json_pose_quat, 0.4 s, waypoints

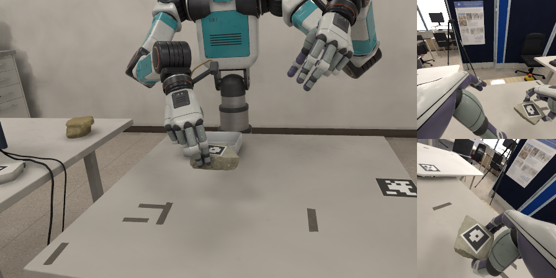R 681 69 804, -6 17 -98, 95 31 -1, 61, tips 15 9 123, 23 86 123, 6 84 123, -8 28 65, -17 31 57. L 633 260 950, 12 -56 -82, -98 -21 0, 93, tips 15 10 122, 24 -104 119, 6 -105 123, -8 -31 78, -19 -32 71. Camera 1286 265 1066, -90 -27 -34, -26 96 -7
{"right": {"position": [0.681, 0.069, 0.804], "rotation": [0.075, -0.585, -0.806, -0.049], "gripper": 0.061, "thumb": [0.015, 0.009, 0.123], "index": [0.023, 0.086, 0.123], "middle": [0.006, 0.084, 0.123], "ring": [-0.008, 0.028, 0.065], "little": [-0.017, 0.031, 0.057]}, "left": {"position": [0.633, 0.260, 0.950], "rotation": [0.187, 0.742, -0.600, 0.234], "gripper": 0.093, "thumb": [0.015, 0.010, 0.122], "index": [0.024, -0.104, 0.119], "middle": [0.006, -0.105, 0.123], "ring": [-0.008, -0.031, 0.078], "little": [-0.019, -0.032, 0.071]}}

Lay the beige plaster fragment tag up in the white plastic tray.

{"right": {"position": [0.681, 0.069, 0.805], "rotation": [0.075, -0.585, -0.806, -0.050], "gripper": 0.046, "thumb": [0.018, 0.042, 0.115], "index": [0.022, 0.065, 0.122], "middle": [0.006, 0.064, 0.119], "ring": [-0.008, 0.028, 0.063]}, "left": {"position": [0.633, 0.260, 0.973], "thumb": [0.016, 0.010, 0.122], "index": [0.024, -0.103, 0.120], "ring": [-0.008, -0.032, 0.077], "little": [-0.018, -0.033, 0.071]}}
